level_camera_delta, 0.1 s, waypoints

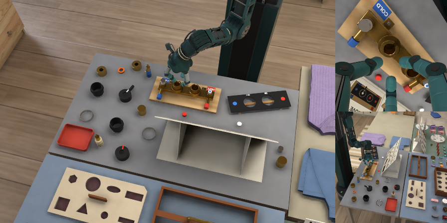R 10 1208 905, -1 100 0, 100 1 3, 32, tips 0 -24 152, 21 12 153, -21 12 152. Base. Camera 1321, -3 85 53, 100 3 0

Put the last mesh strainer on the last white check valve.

R572501469500479499501t500500500i500500500m499500500 B500500500
